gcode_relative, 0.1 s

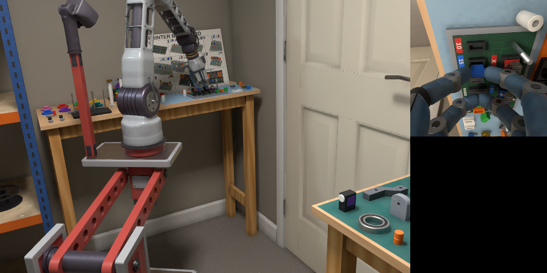R 776 -160 901, 23 -18 -96, 82 57 9, 14, tips 19 -15 146, 18 15 146, -18 6 145, -18 -5 145. Base. Camera -1072 -509 1272, 93 18 -32, 17 -98 -6

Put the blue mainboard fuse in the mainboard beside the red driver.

G91 G1 X0.0 Y-0.2 Z-1.2 A0.0 B0.0 C0.0 S0.0
